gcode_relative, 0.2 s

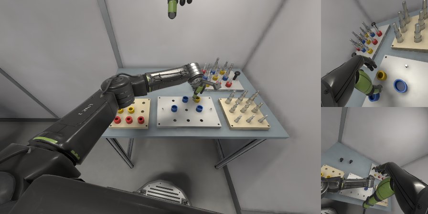R 424 40 495, 0 0 -100, 100 0 0, 96, tips 15 -12 123, 21 106 124, 4 106 125, -13 107 122, -28 104 102. L 607 -105 75, 1 0 -100, -88 47 -1, 53, tips 15 -12 125, 24 -81 125, 7 -79 125, -10 -41 59, -21 -39 54. Base. Camera 99 13 550, 62 12 -77, 18 -98 0

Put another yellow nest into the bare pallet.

T2 G91 G1 X-12.6 Y30.8 Z5.8 A0.0 B0.0 C0.0 S53.5
T2 M100 (index) 0.1 1.1 0.3
T2 M100 (ring) 0.1 0.2 3.8
